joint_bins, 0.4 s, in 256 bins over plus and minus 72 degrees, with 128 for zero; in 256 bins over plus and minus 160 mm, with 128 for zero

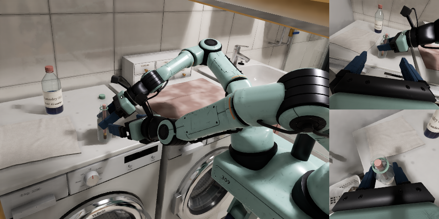R joints -61 -58 -82 128 58 -37 55, 339 -499 85, 73 -25 -64, -32 -95 0, 48. L joints -33 54 16 99 115 20 19, 322 -357 146, 8 -92 -38, -100 -9 0, 94. Torso joints 340. Camera 660 251 582, -55 -69 -48, -81 58 9

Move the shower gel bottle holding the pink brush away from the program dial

129 129 129 128 130 129 127 107 128 128 128 128 128 128 128 255 128
